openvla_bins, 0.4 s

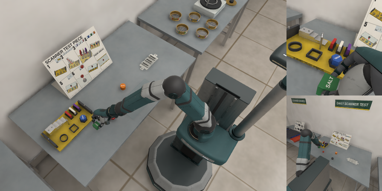R -275 170 1326, -31 76 57, -77 -55 32, 17, tips 15 25 124, 16 68 125, 7 44 63. Base. Camera 1301, 5 -53 -85

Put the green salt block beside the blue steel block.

72 124 124 129 125 125 4 128 128 128 128 128 128 128 128 128 128 128 128
